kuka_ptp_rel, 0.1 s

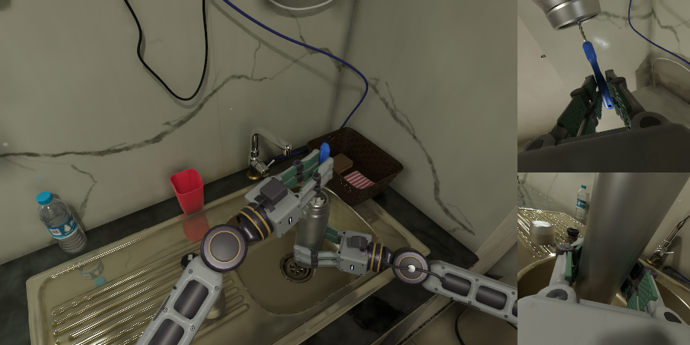R joints 63 5 -86 81 -71 8 -48, 516 350 93, 14 98 -15, 99 -14 1, 64. L joints 137 123 -130 134 143 -17 -64, 506 352 340, 81 -55 18, 57 82 -1, 18. Torso joints 304. Camera 56 362 737, 71 17 -69, 24 -97 1

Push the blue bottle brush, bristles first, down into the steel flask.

R: GRIP(51.6)
L: PTP_REL {A1 0.58, A2 0.76, A3 -1.25, A4 -0.18, A5 -0.07, A6 -0.39, A7 -1.06}
L: GRIP(0.4)
